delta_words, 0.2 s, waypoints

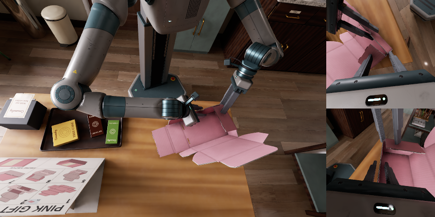R 260 640 301, 72 64 27, 34 2 -94, 30. L 354 596 313, -16 88 -44, 31 47 83, 62. Base. Camera 1482, 10 90 44, 99 -11 0

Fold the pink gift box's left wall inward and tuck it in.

R left 8 up 14 near 4 tipnear 1 L down 2 tipaway 0 close 1 B500500500
